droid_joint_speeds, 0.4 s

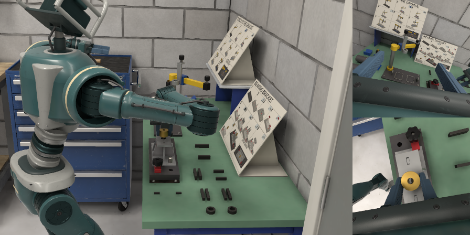R joints 82 48 -94 127 -111 59 24, 395 -70 126, 25 41 -88, 86 -51 0, 35. L joints -1 38 56 126 -84 77 -18, 386 400 357, 87 -48 -12, -47 -88 8, 110. Torso joints 412. Base. Camera -418 -1258 750, 55 75 -36, 82 -58 4

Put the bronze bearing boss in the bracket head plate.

[-0.06, -0.01, -0.03, -0.01, -0.10, -0.04, 0.02, 1.00, 0.00, 0.00, 0.00, 0.00, 0.00, 0.00, 0.00, 0.00, 0.000, 0.000, 0.000, 0.000]
